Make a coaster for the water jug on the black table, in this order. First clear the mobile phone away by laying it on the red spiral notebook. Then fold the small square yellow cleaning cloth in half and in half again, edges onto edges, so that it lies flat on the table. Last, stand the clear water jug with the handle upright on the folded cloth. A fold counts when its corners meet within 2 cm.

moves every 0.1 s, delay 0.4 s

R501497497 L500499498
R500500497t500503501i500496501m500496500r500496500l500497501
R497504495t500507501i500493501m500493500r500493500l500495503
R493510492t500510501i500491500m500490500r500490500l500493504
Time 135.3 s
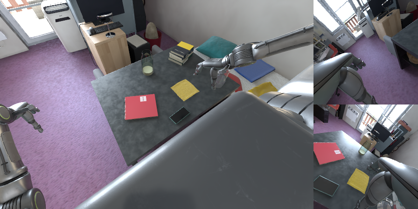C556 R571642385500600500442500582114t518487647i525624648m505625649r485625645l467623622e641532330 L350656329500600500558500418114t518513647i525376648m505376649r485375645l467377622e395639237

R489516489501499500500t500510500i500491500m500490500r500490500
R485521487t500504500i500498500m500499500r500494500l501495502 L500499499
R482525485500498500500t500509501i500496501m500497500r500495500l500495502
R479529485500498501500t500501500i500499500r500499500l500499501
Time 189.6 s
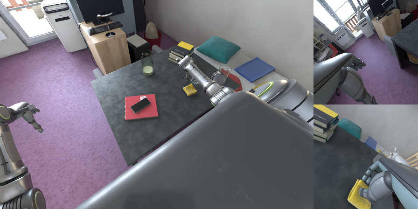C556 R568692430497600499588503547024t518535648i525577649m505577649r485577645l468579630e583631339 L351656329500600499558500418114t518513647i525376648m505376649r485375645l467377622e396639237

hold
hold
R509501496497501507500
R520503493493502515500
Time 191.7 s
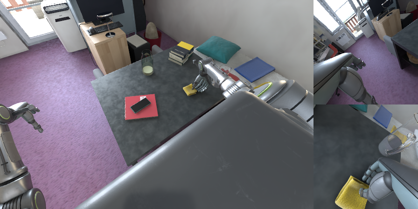C556 R579705425459589481581545537024t518535648i525577649m505577649r485577645l468579630e596623342 L350656329500600500558500418114t518513647i525376648m505376649r485375645l467377622e395639237

hold
hold
hold
hold
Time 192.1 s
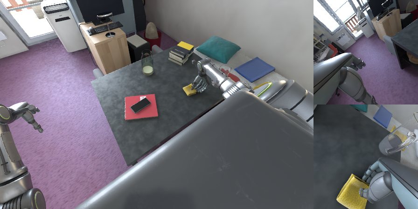C556 R577705424459589481581545537024t518535648i525577649m505577649r485577645l468579630e596623341 L350656329500600500558500418114t518513647i525376648m505376649r485375645l467377622e395639237

hold
R502496500501500499500
R505491500501501498500
R504480499503503494500
R498471497504504490500
R483470492506504485500
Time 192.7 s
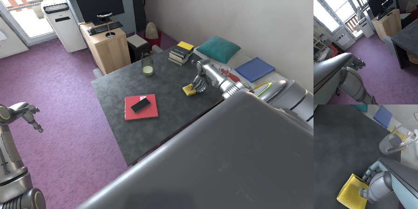C556 R577705424459589481581545537024t518535648i525577649m505577649r485577645l468579630e596624341 L350656329500600500558500418114t518513647i525376648m505376649r485375645l467377622e395639237

R468476487508503481500
R455485482509502479500
R450493481509501479500
R454500482508501481500
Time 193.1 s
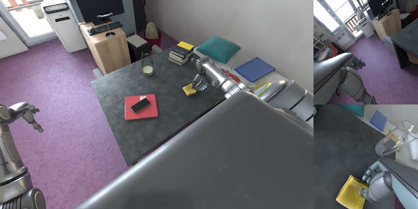C556 R578699424465593485585538536024t518535648i525577649m505577649r485577645l468579630e598623340 L350656329500600500558500418114t518513647i525376648m505376649r485375645l467377622e395639237

R463507485506501485500
R476513490
R488517494
R495517497
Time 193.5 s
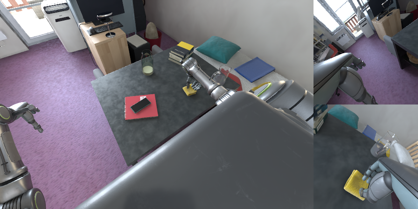C556 R566695420487599495592514536024t518535648i525577649m505577649r485577645l468579630e590632336 L350656329500600500558500418114t518513647i525376648m505376649r485375645l467377622e395639237

R498514498500500499500
R497508498
R496503497
R495500497
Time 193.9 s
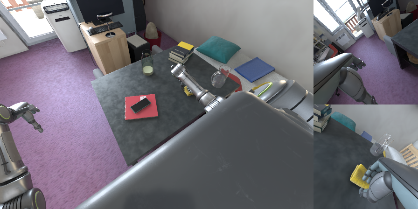C556 R559699417497600499593503536024t518535648i525577649m505577649r485577645l468579630e578639332 L351656329500600500558500418114t518513647i525376648m505376649r485375645l467377622e396639237

R495499497
R496499497
hold
hold
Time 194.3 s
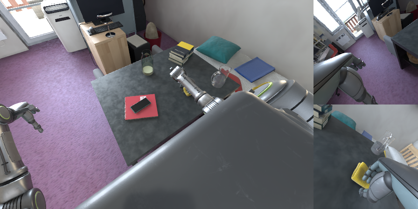C556 R558702417497600499593503536024t518535648i525577649m505577649r485577645l468579630e575640331 L351656329500600500558500418114t518513647i525376648m505376649r485375645l467377622e396639237

hold
R500489499
R500481500
R504473506
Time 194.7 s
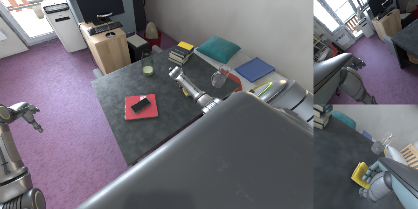C556 R557703416497600499593503536024t518535648i525577649m505577649r485577645l468579630e574641331 L351656329500600500558500418114t518513647i525376648m505376649r485375645l467377622e396639237

R509472514501500499500
R515478525
R519489533501500498500
R519503531
R514514523
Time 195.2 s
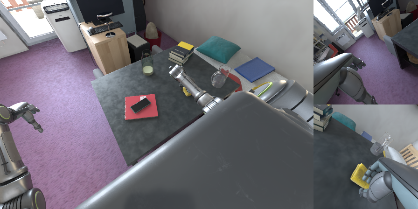C556 R557698417498600499593503536024t518535648i525577649m505577649r485577645l468579630e576640332 L351656329500600500558500418114t518513647i525376648m505376649r485375645l467377622e396639237

R509522513501501499500
R504524505
R501523500
R500519498
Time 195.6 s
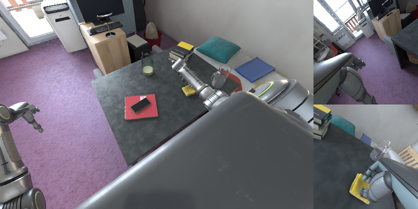C556 R562694426499600500593501536024t518535648i525577649m505577649r485577645l468579630e576634339 L351656329500600500558500418114t518513647i525376648m505376649r485375645l467377622e396639237

R499512499
hold
hold
hold
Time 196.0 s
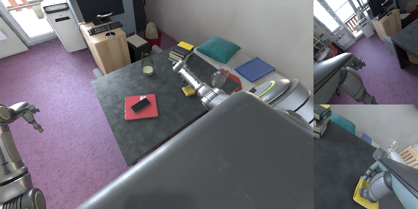C556 R565702430500600500594500535024t518535648i525577649m505577649r485577645l468579630e573634340 L351656329500600500558500418114t518513647i525376648m505376649r485375645l467377622e396639237

Rt499500500
hold
R500499498t500497500i500503500m500502500r500502500l500503500
R500492498t500493500i501508500m500506500r500506500l500506500
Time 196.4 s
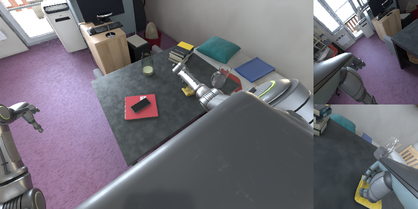C556 R565704430500600500594500535024t518535648i525576649m505577649r485577645l468579630e571634341 L351656329500600500558500418114t518513647i525376648m505376649r485375645l467377622e396639237

R500482498t500488500i501512500m500511500r500509500l500509500
R503470499500499500500t500484500i500516500m500515500r500510500l500510500
R506461500500497500500t500487500i500514500m500513500r500510500l500510500
R511459500500488500500t500491500m500509500r500510500l500510500
R516461501500479500500t500492500i500506500m500508500r500511500l500507500
R520465502499471500500t500492500i500507500m500508500r500511500l500509500
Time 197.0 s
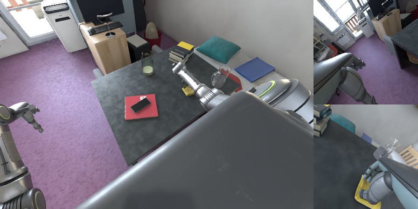C556 R565703430500600500594500535037t518529648i526583649m505583649r485583645l468586630e572634340 L351656329500600500558500418114t518513647i525376648m505376649r485375645l467377622e396639237

R524467503499468500500t500490500i500509500m500509500r500511500l500511499
R526468504500466500500t500490500i500510500m500510500r500510500l500511497
R526469503500466500500t500489500i500510500m500511500r500510500l500509496
R526469503500466500500t501489500i499510500m500511500r500510500l500508497
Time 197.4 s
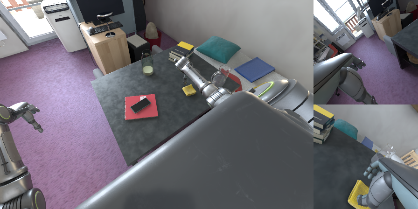C556 R568691430500600501589500545066t517514648i525598649m505597649r485597645l467598630e581632339 L351656329500600500558500418114t518513647i525376648m505376649r485375645l467377622e396639237

R526469503500466501500t501490500i499506501m500509500r500509500l500508497
R527469504500466501500i500506500r500506500l499508497
R527468504501466501500t500498500
R527468504501466501500
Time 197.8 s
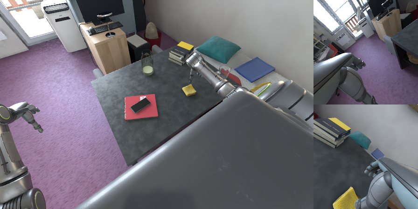C556 R576680432501600500564500577095t517499648i525612649m505612649r485613645l468610628e604624335 L350656329500600500558500418114t518513647i525376648m505376649r485375645l467377622e395639237

R527469504500466501500
R528470504500467501500
R529472505500468501500
R535476506501471501500
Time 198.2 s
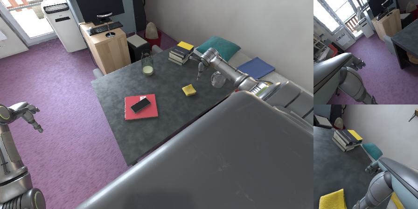C556 R584672434501600500535500594110t518491648i525619649m505619649r485620645l467618625e617614333 L350656329500600500558500418114t518513647i525376648m505376649r485375645l467377622e395639237

R541481508501475501500
R550486510502481501500
R557492511501485501500
R560495511501490501500
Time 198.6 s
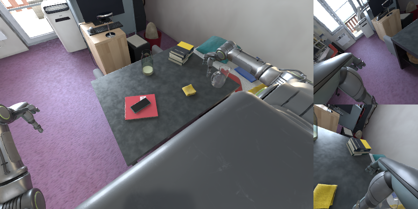C556 R593662435501600499493501600110t518492648i525620649m505619649r485620645l467618625e632594332 L350656329500600500558500418114t518513647i525376648m505376649r485375645l467377622e395639237

R560496511
R551497509
R540498506
R525498503
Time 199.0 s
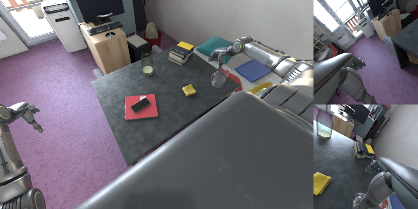C556 R609659439500600499471501596110t518492648i525620649m505619649r485620645l467618625e635587333 L350656329500600500558500418114t518513647i525376648m505376649r485375645l467377622e395639237

hold
hold
hold
hold
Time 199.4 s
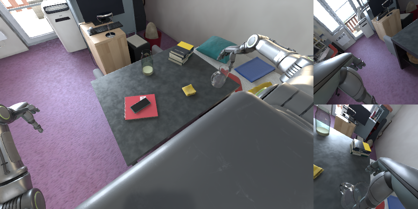C556 R624659442499600499468500595110t518492648i525620649m505619649r485620645l467618625e633586335 L350656329500600500558500418114t518513647i525376648m505376649r485375645l467377622e395639237

hold
R500505499
R501513499
R501520499
R500524499
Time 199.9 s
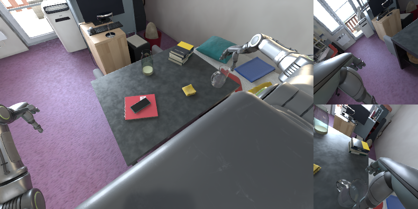C556 R627659442499600500468500595110t518492648i525620649m505619649r485620645l467618625e633586336 L350656329500600500558500418114t518513647i525376648m505376649r485375645l467377622e395639237

R500526498
R499526498
R500524498
R500521498
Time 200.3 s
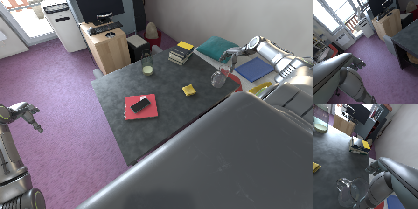C556 R628663442499600500468500595110t518492648i525620649m505619649r485620645l467618625e631588337 L350656329500600500558500418114t518513647i525376648m505376649r485375645l467377622e395639237

R500513499
R499507498
hold
hold
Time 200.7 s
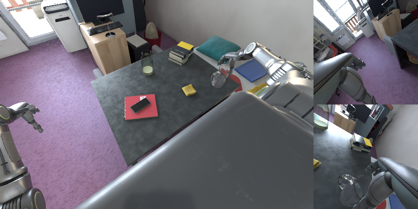C556 R628672442499600500468500595110t518492648i525620649m505619649r485620645l467618625e627594338 L350656329500600500558500418114t518513647i525376648m505376649r485375645l467377622e395639237

hold
hold
Rt500502500i500498500m500498500r500499500l500498501
Rt500506500i500494500m500494500r500496500l500495502
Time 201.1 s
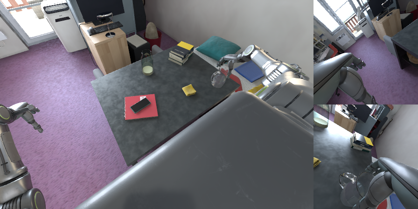C556 R628675442500600500468500595110t518492648i525620649m505619649r485620645l467618625e625597339 L350656329500600500558500418114t518513647i525376648m505376649r485375645l467377622e395639237

Rt500509500i500491500m500491500r500492500l500493503
Rt500510500i500490500m500490500r500490500l500492503
Rt499510500i500490500m500490500r500490500l499493501
Rt499510500i500490500m500490500r500490500l499492500
Rt500499500i500490500m500490500r500490500l499493499
Rt500498500i500490500m500489500r500489500l500494499
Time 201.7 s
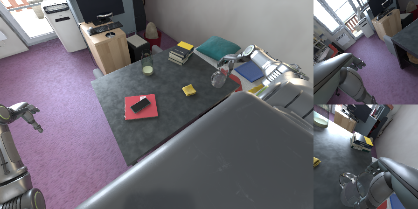C556 R627675442500600500468500595094t518500648i525611649m505612649r485614645l468609629e625597339 L350656329500600500558500418114t518513647i525376648m505376649r485375645l467377622e395639237

Rt500501500i499500500m500499500r500493500l500500499
Rt500512500i500499500m500502500l500501500
Rt501525499i500492499m500499499
Rt502536496i500485498m500494498
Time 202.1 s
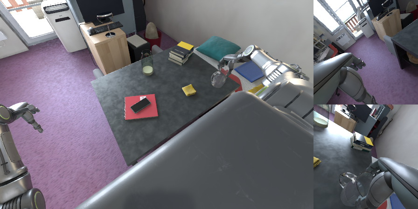C556 R628675442500600500468500595076t518504648i525598649m505598649r485600645l467597630e625597339 L350656329500600500558500418114t518513647i525376648m505376649r485375645l467377622e395639237

R500497499i499484498m500493499
R499493500t502534495i499479497m500489498r500498500l500498500
R499487500r500496500l500496500
R499479499
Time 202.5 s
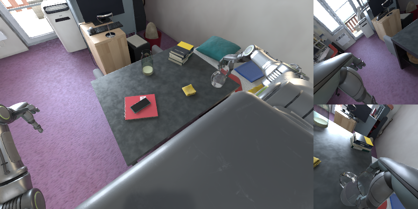C556 R628675442500600500468500595071t518509648i525597649m505598649r485595645l467597630e625597339 L350656329500600500558500418114t518513647i525376648m505376649r485375645l467377622e395639237

R500471498
R500467497
R499465497
R499469498
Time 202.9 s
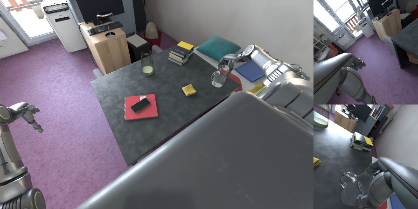C556 R627674442499600499468501595070t518510648i525598649m504598649r485592645l467594630e625596338 L350656329500600499558500418114t518513647i525376648m505376649r485375645l467377622e395639236

R499475498
R499483498
hold
hold
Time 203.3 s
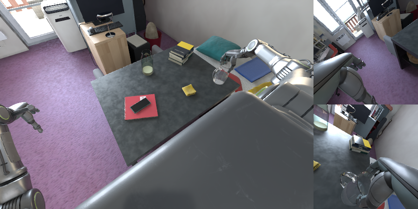C556 R627665442500600500468500595069t518510648i525598649m504598649r485591645l467594630e629591337 L350656329500600500558500418114t518513647i525376648m505376649r485375645l467377622e394639236

hold
hold
hold
hold
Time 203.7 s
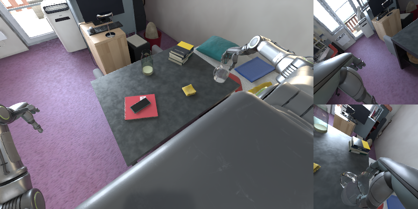C556 R627661442500600500468500595069t518510648i525598649m504598649r485591645l467594630e632587336 L350656329500600499558500418114t518513647i525376648m505376649r485375645l467377622e394639236

R499494498
hold
hold
R492494495
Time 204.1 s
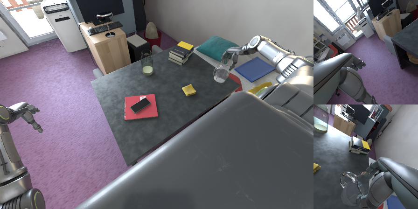C556 R627661442500600500468500595069t518510648i525598649m504598649r485591645l467594630e632587336 L350656329500600500558500418114t518513647i525376648m505376649r485375645l467377622e394639236

R485495493
R474495490
R465495487
R455495484
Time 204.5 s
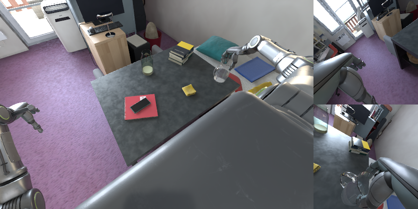C556 R627661442500600500468500595069t518510648i525598649m504598649r485591645l467594630e632587336 L350656328500600499558500418114t518513647i525376648m505376649r485375645l467377622e394639236

R449494482
R445495481
R443495481
R442495480t501533495
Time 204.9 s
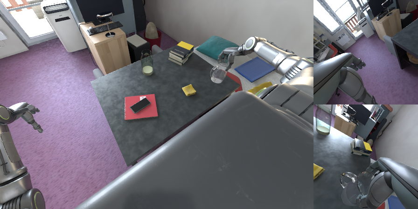C556 R619661440500600500468500595069t518510648i525598649m504598649r485591645l467594630e634587333 L350656328500600499558500418114t518513647i525376648m505376649r485375645l467377622e394639236

R442494481
R443494481
R443495481
R444495481
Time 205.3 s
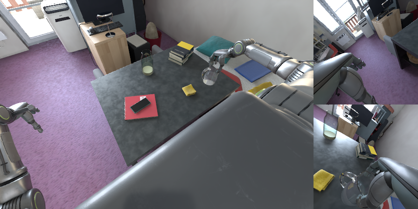C556 R602661434500600500468500595069t518510648i525598649m504598649r485591645l467594630e636588330 L350656329500600499558500418114t518513647i525376648m505376649r485375645l467377622e395639236

R445495481
R452498483
R460502486
R474510490
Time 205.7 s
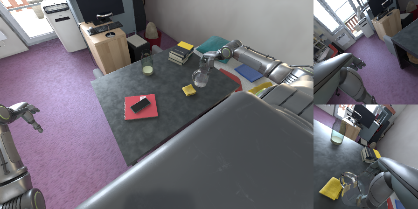C556 R583660429500600500469500595069t518511648i525598649m504598649r485591645l467594630e634593330 L350656329500600499558500418114t518513647i525376648m505376649r485375645l467377622e395639236

R485515494
R494517497
R498515497
R499513498
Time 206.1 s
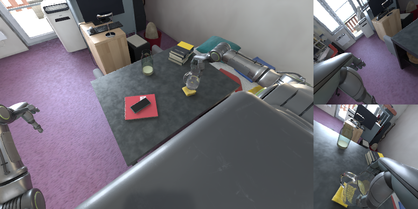C556 R569662424500600500469500595069t518511648i525598649m504598649r485591645l467594630e629602330 L350656329500600499558500418114t518513647i525376648m505376649r485375645l467377622e395639236

R499510498
R499505498
R500501498
hold
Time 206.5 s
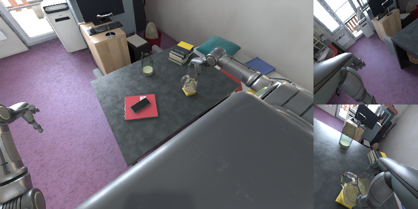C556 R566668423500600500468500595069t518511648i525598649m504598649r485591645l467594630e625609329 L350656329500600499558500418114t518513647i525376648m505376649r485375645l467377622e395639236

hold
hold
R500500498t501517499i499489499m501494499
Rt500499500i500500501m500499500
